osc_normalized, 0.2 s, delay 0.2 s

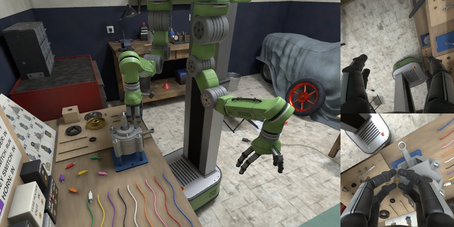R 419 132 167, 1 0 -100, 59 81 0, 3, tips 18 -9 147, 18 9 146, -18 10 147, -18 -10 147. L 114 573 70, 0 0 -100, 85 -52 0, 126, tips 18 74 147, 18 -74 147, -18 -74 147, -18 74 147. Base. Camera 693 832 645, -47 -71 -52, -83 55 -1

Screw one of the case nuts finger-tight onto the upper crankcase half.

[0.000, 0.000, 0.000, 0.000, 0.000, 0.000, 0.78, 0.001, -0.043, -0.002, 0.000, 0.042, -0.001, 0.000, 0.046, 0.001, 0.000, -0.047, -0.006, 0.000, 0.000, 0.000, 0.000, 0.000, 0.000, -1.00, 0.000, 0.000, 0.000, 0.000, 0.000, 0.000, 0.000, 0.000, 0.000, 0.000, 0.000, 0.000, 0.000, 0.000, 0.000]
